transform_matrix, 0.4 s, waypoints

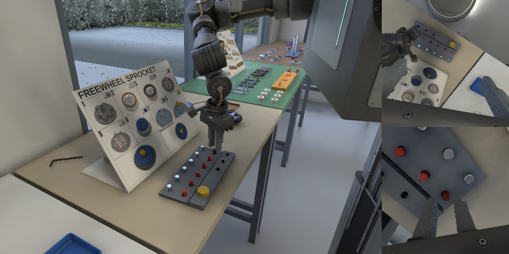R 358 -139 923, 0 0 -100, 72 -69 0, 23. L 316 17 1345, 0 0 -100, 0 100 0, 110. Base. Camera 296 588 1358, 17 -87 -45, -98 -19 0
right matrix: 0.692 0.722 0.004 0.358 0.722 -0.692 -0.003 -0.139 0.000 0.005 -1.000 0.923; gripper: 0.023
left matrix: -1.000 -0.001 0.000 0.316 -0.001 1.000 -0.001 0.017 0.000 -0.001 -1.000 1.345; gripper: 0.110
base: 0.000 0.000 0.000

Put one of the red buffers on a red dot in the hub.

right matrix: 0.691 0.723 0.003 0.359 0.723 -0.691 -0.002 -0.139 0.001 0.004 -1.000 0.911
left matrix: -1.000 -0.001 0.000 0.316 -0.001 1.000 0.000 0.017 0.000 0.000 -1.000 1.345
